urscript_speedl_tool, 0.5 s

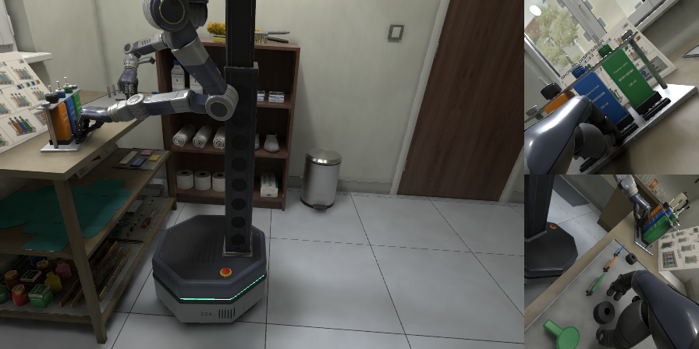R -620 402 1594, 0 100 0, 2 0 -100, 52, tips 14 13 124, 24 80 125, 6 81 125, -10 40 66, -22 39 59. L -618 409 1102, -58 82 0, 82 58 1, 0, tips 11 -48 121, 21 -47 125, 4 -53 127, -12 -47 121, -28 -49 110. Base. Camera 1199, 2 45 89, 100 -5 0

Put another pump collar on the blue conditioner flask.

speedl(in_tool([-0.001, 0.001, 0.023, 0.00, 0.00, 0.00]), a=5) # right
rq_move(114) # right
set_thumb([0.000, 0.000, 0.000]) # right
set_index([0.000, 0.000, 0.000]) # right
set_middle([0.000, 0.000, 0.000]) # right
set_ring([0.000, 0.000, 0.000]) # right
set_little([0.000, 0.000, 0.000]) # right
speedl(in_tool([0.000, 0.000, 0.000, 0.00, 0.00, 0.00]), a=5) # left
rq_move(255) # left
set_thumb([0.000, 0.000, 0.000]) # left
set_index([0.000, 0.000, 0.000]) # left
set_middle([0.000, 0.000, 0.000]) # left
set_ring([0.000, 0.000, 0.000]) # left
set_little([0.000, 0.000, 0.000]) # left
set_base([0.000, 0.000, 0.000])
